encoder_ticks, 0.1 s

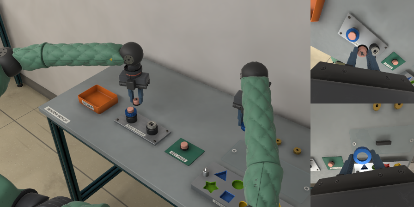R joints -34 99 51 96 99 -105 -152, 636 -709 152, 0 0 -100, -26 -97 0, 48. L joints 107 3 -88 85 -74 94 -97, 696 -262 140, 0 0 -100, 0 -100 0, 26. Torso joints 453. Camera -425 -770 1042, 74 29 -60, 31 -95 -6
1665,3170,2623,3138,3170,853,314,48,3261,2082,1047,3015,1205,3115,944,26,453

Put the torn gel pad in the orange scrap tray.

1665,3169,2623,3137,3169,853,312,35,3255,2132,1046,3037,1199,3124,915,24,453
